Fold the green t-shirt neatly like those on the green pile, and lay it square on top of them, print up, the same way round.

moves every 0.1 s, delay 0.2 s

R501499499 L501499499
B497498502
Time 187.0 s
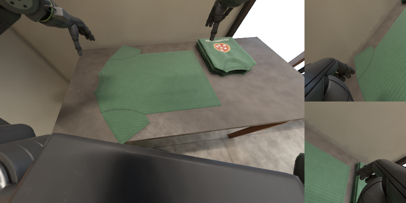C560 R553546351500600500515500599080t513490603i518589604m503589605r489590602l476588586e605517277 L436558347500600500485500401081t513510603i518411604m503410605r489410602l476412586e380539275

B491492507
R501499497 B482483513
L502497495 B473475520
B465468525
B459462530
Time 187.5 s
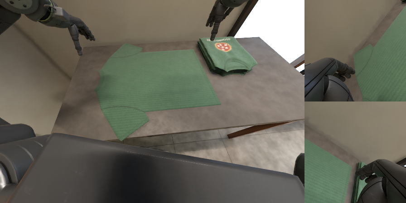C560 R553546350500600499515501599080t513490603i518589604m503589605r489590602l476588586e605517276 L436558346500600499485499401081t513510603i518411604m503410605r489410602l476412586e380539276

B455458533
B453456536
B452455536
B452455536
B455457533
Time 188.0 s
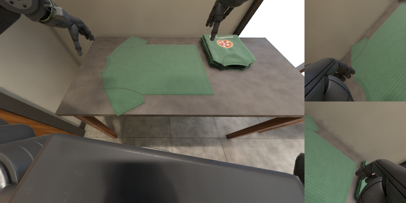C560 R553546351500600500515500599080t513490603i518589604m503589605r489590602l476588586e604517279 L436558347500600500485500401081t513510603i518411604m503410605r489410602l476412586e379539280

B460462530
B466468525
B473476520
B481484514
B490492507
